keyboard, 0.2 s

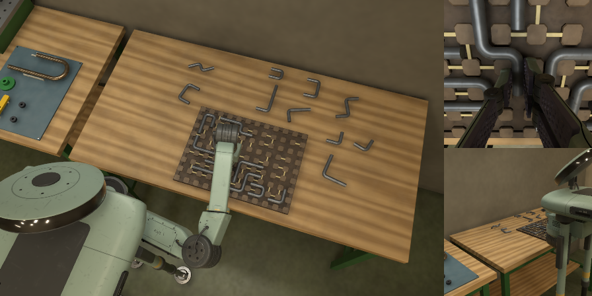R -17 1299 494, 0 100 0, 95 0 -31, 13. Base. Camera 1332, -3 92 39, 100 3 0

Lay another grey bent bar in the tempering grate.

> f2 x13
